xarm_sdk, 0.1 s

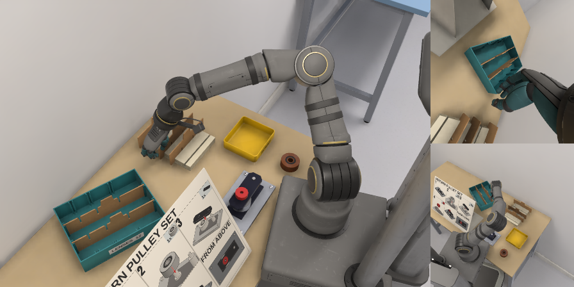R 512 -29 1024, 7 -35 -93, 56 79 -25, 13, tips 13 27 105, 17 52 105, 3 52 105. Base. Camera 170 670 1981, 16 -62 -77, -96 -27 1
arm.set_servo_cartesian([511.8, -29.2, 1024.4, -165.0, 14.6, 148.7])
arm.set_gripper_position(136)
arm.move_thumb(12.6, 26.6, 104.8)
arm.move_index(17.5, 52.0, 105.1)
arm.move_middle(3.0, 52.2, 105.3)
base.move(0.0, 0.0, 0.0)

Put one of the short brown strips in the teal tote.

arm.set_servo_cartesian([509.8, -48.3, 1021.1, -166.6, 14.5, 138.3])
arm.set_gripper_position(140)
arm.move_thumb(12.5, 26.3, 104.8)
arm.move_index(17.5, 51.9, 105.1)
arm.move_middle(3.0, 52.1, 105.3)
base.move(0.2, 0.0, 0.0)
